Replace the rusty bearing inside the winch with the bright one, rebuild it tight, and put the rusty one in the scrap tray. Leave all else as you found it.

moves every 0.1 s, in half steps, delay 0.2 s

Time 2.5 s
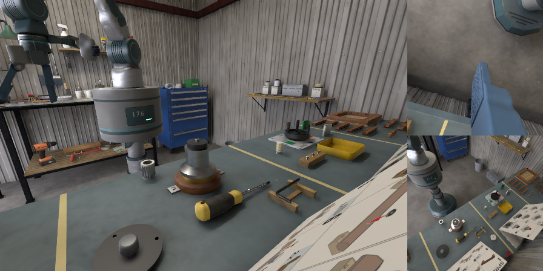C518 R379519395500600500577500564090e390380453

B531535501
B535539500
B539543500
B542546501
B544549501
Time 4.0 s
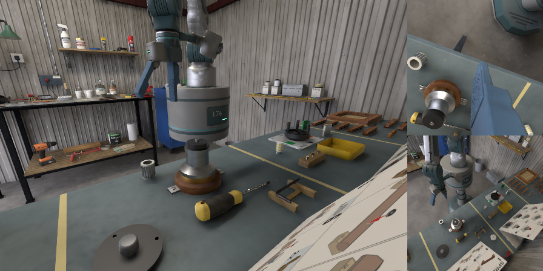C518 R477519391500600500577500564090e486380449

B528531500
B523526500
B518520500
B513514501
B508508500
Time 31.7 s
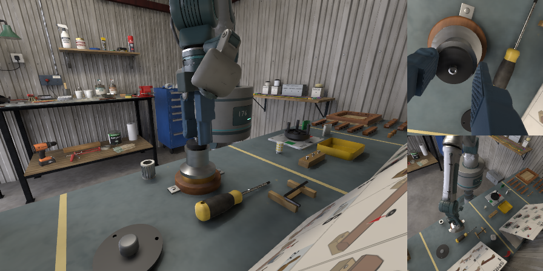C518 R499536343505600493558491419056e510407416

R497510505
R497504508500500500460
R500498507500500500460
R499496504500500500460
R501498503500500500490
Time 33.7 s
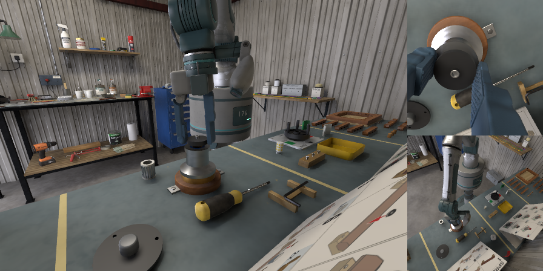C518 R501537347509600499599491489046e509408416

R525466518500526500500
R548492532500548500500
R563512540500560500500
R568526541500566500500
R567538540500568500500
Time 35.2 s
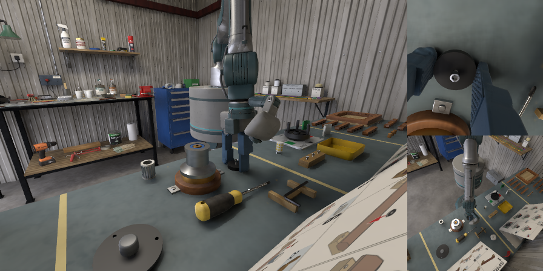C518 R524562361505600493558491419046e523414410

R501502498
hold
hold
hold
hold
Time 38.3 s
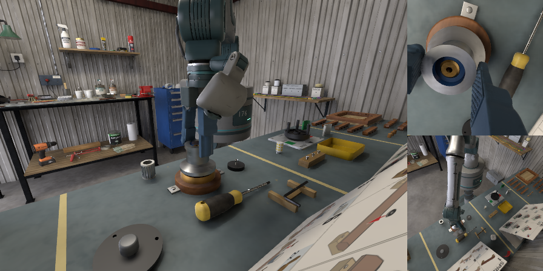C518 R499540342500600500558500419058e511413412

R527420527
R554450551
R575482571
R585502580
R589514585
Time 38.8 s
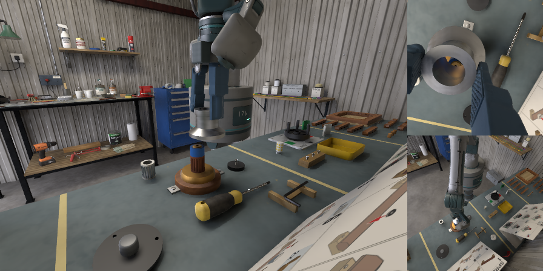C518 R507523349500600499558500419058e516400422

R589516585
R586520586
R580526584
R564550565
R545574544
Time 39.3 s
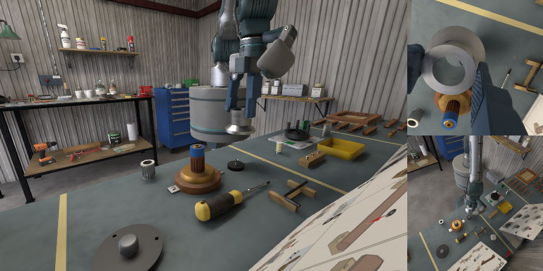C518 R530528371499600499558500419058e528390431

R521588522
R506584509
R499558504
R496528505
R496506505
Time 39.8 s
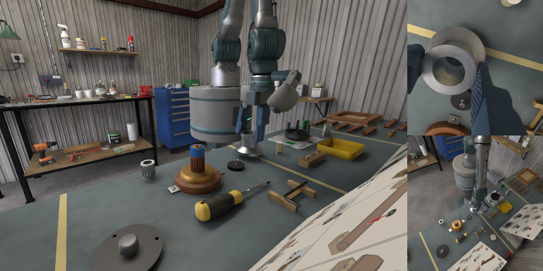C518 R538549379500600500558500419058e534398423

R499500504500500500515
R502498501
R503498500
hold
hold
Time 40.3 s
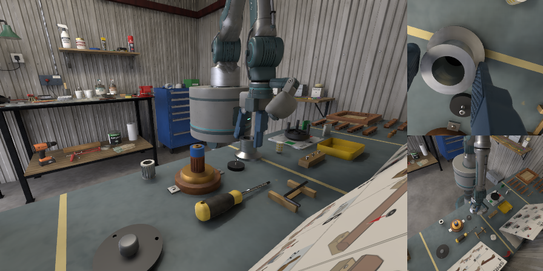C518 R538552379500600500558500419072e534401420

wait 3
R503472500500500500473
R502446497
R486426485
R463426469
R434450448
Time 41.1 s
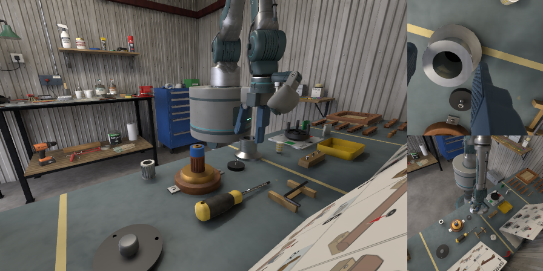C518 R539546378500600500558500419055e534398423

R412480434500500500500
R404496428
R405496427
R411492429
R416492432
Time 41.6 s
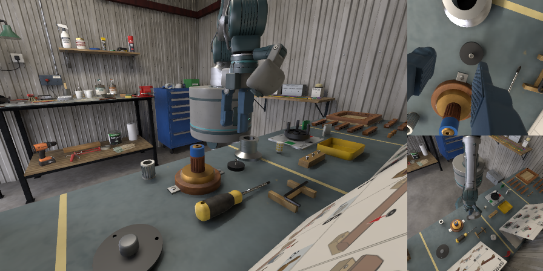C518 R520536363501600501558500419046e523398423

R428506443
R442524454
R468538472
R487542491497500500460
R498526503497500500460
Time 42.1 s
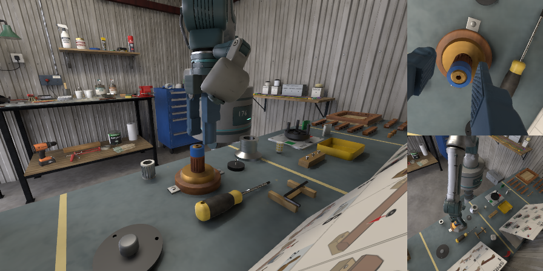C518 R499538346501600501558500419046e512409415

R497506510499500502460
R497496508
R499496504500500500467
hold
hold
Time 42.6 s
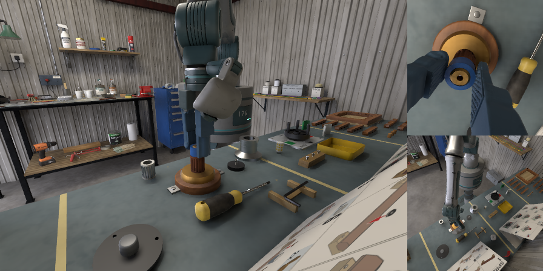C518 R497544345500600500558500419032e510413412

hold
hold
R500472500
R502448504
R513444529
R527458559
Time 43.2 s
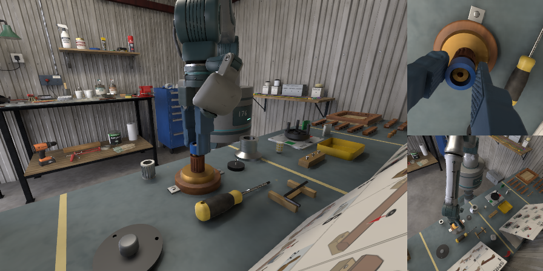C518 R497541345500600500558500419032e510412413

R538488584
R543518597
R545534601
R542538596500500500500
R534558573
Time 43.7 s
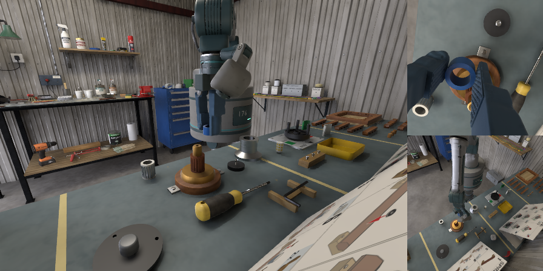C518 R506537364500600500558500419032e515399423

R520578544
R508586520
R500578507
R498552503
R498526503
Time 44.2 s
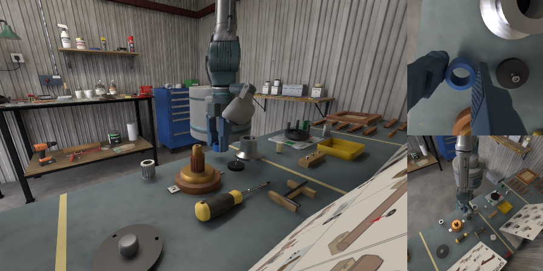C518 R512557377500600500558500419032e517404418

R500508503
R500500503500500500515
R502500501500500500514
R504500501
hold
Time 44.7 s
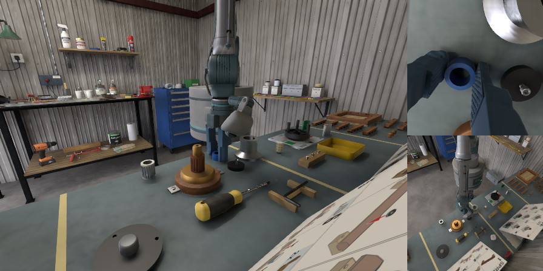C518 R512562377500600500558500419040e516410414

R502498501
hold
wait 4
R503470500
R504440498
R503408502
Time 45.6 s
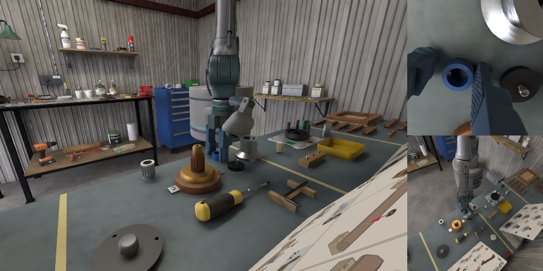C518 R512563377500600500558500419046e517410413

R500394500
R488402469
R473426431
R460458405
R452484395
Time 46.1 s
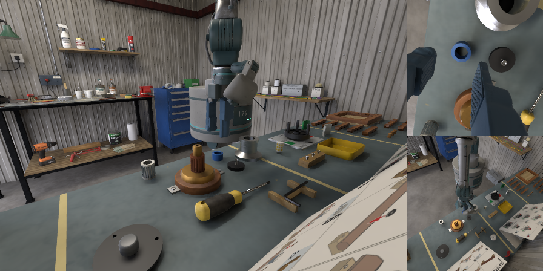C518 R512540373500600499558499419046e518396426

R450506398
R454520410
R468542442
R484560474
R495562494
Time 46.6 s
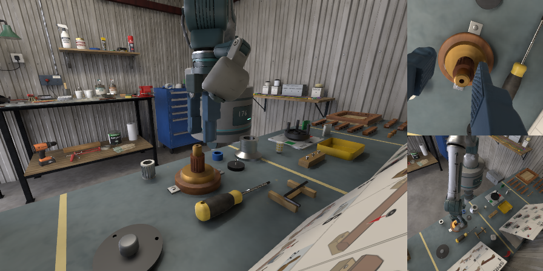C518 R500537347500600501558500419046e512408416

R500552503497500500460
R500530507497500500460
R497508510500500500460
R497496508
R500496503500500500464
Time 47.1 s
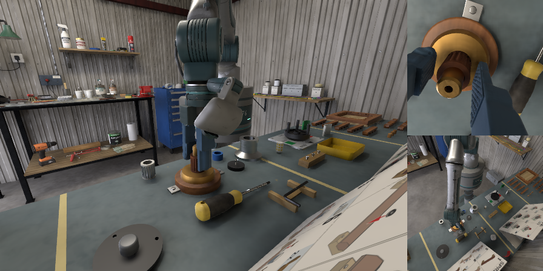C518 R498552343500600500558500419046e510418409

hold
hold
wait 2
R501468498
R501440498
R501412498
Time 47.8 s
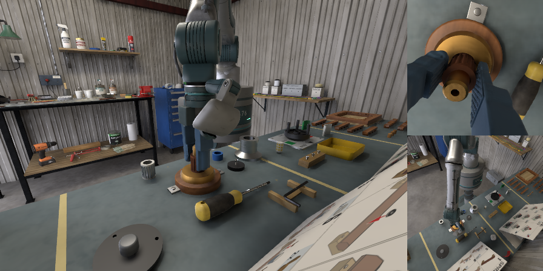C518 R497552344500600501558500419033e510418409

R506402502
R534410515
R566428528
R590450535
R604466540
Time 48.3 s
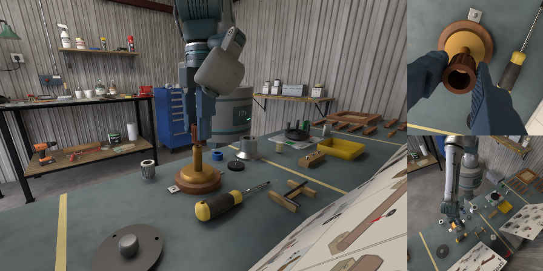C518 R500532345500600500558500419033e513406417

R611476545
R611480548
R613486552
R616492551
R616496551
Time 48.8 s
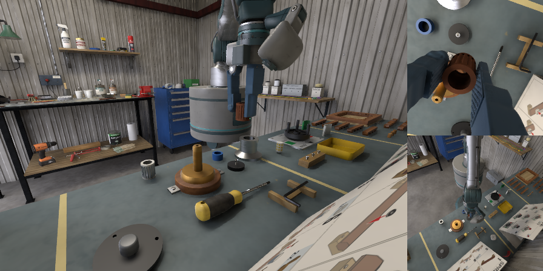C518 R527523356499600500558500419033e527394427

R615498548
R616496551
R616496554
R616504551
R617512547
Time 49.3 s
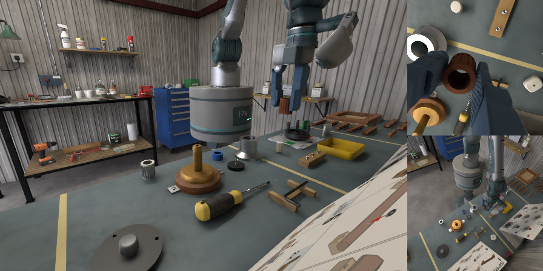C518 R559522369499600500558500419033e542390434

R615520546
R612528546
R613536545
R610546540
R589562530
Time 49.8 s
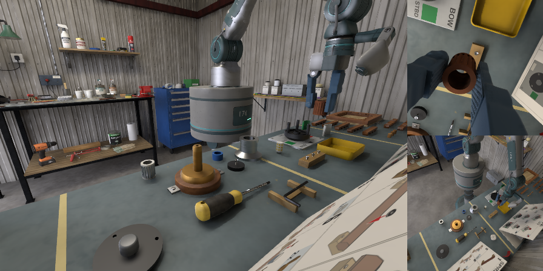C518 R590527381499600500558501419033e559392438

R561574522
R529570511
R505556504
R497530500498500499500
hold
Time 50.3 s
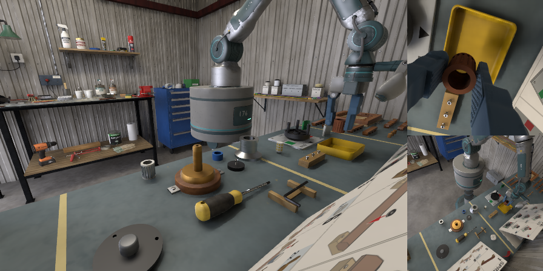C518 R610544388499600500558501419033e575404434

hold
hold
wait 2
R497498500
hold
R497498500
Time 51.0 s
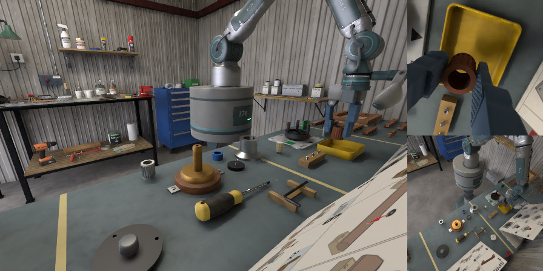C518 R610548388500600500558500419033e576406433

hold
hold
hold
R517504500
R531516498
R527534497
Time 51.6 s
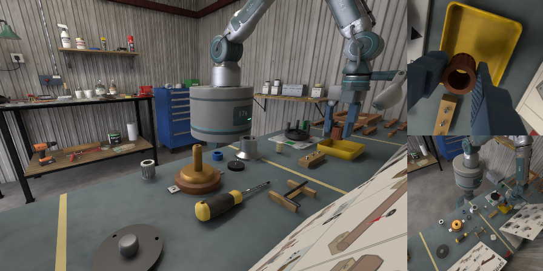C518 R610548388500600500558500419033e576406432

R512546497
R501538498
R498520499
R497506500
R499500502500500500514
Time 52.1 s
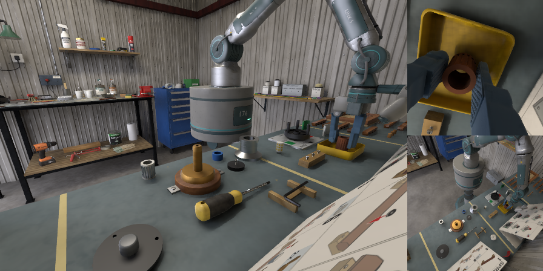C518 R615558387499600500558500419033e581414429

R500498500500500500507
R500496497
R500496497
hold
hold
